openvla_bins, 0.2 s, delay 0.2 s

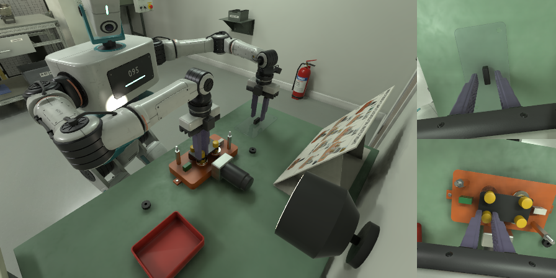R -23 48 715, 1 77 64, 69 -47 56, 21. L 227 -105 963, 1 77 64, 73 43 -53, 36. Base. Camera 575, -1 -77 -64

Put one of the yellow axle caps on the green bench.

128 128 128 128 128 128 0 126 124 118 128 145 141 72 128 128 128
